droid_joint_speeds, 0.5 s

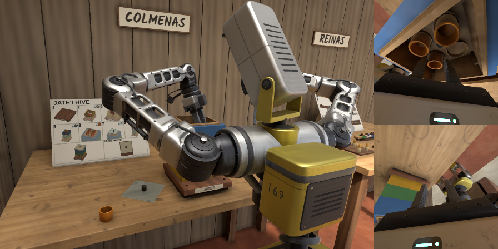R joints 133 57 -109 107 -41 98 98, 328 -206 1068, -27 26 -93, -71 -70 1, 43. L joints 117 32 -91 98 -45 90 -66, 352 54 1061, -27 -27 -92, 70 -71 0, 43. Torso joints 329. Base. Camera -406 457 1292, 88 -40 -25, -40 -92 4

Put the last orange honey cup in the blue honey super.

[-0.02, 0.29, -0.01, -0.02, -0.15, 0.22, -0.20, 0.61, 0.17, -0.04, 0.13, -0.32, 0.15, 0.34, -0.04, 0.61, 0.001, 0.000, 0.000, 0.000]
